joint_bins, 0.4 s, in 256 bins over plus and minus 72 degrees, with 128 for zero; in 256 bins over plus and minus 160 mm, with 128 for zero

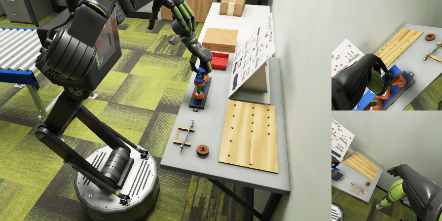R joints 126 37 -70 102 -87 109 -114, 405 -135 1281, 0 0 -100, 100 0 0, 96, tips 15 -12 123, 21 106 124, 4 106 125, -13 107 122, -28 104 102. L joints 116 48 -124 124 56 -49 79, 462 135 955, 2 -8 -100, -97 26 -4, 2, tips 17 -34 106, 19 -58 108, 7 -45 63, -10 -43 56, -22 -42 50. Torso joints 402. Base. Camera 595 -816 1599, -22 71 -67, 96 27 -3

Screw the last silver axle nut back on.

128 128 128 128 128 128 128 255 128 128 128 128 128 128 128 128 128 128 128 128 128 128 128 127 128 128 128 127 128 129 0 128 128 128 128 128 128 128 128 128 128 128 128 128 128 128 128 128 128 128
